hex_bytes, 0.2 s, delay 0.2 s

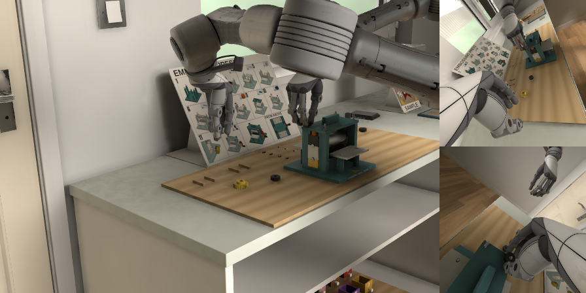R 212 368 1431, 1 100 1, -73 1 -69, 15, tips 16 34 134, 25 67 135, 6 65 134, -11 45 61. L -9 323 1186, 0 100 0, -27 0 -96, 29, tips 15 -28 134, 25 -74 135, 7 -74 135, -12 -74 131. Base. Camera 1281, -1 29 96, 100 3 0

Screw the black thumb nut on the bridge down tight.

80A7FB7FD7FD803AD8FED7F57EF80A8008008008008008008008008007FE806802800800800B74800800800800800800800800800800800800800800800
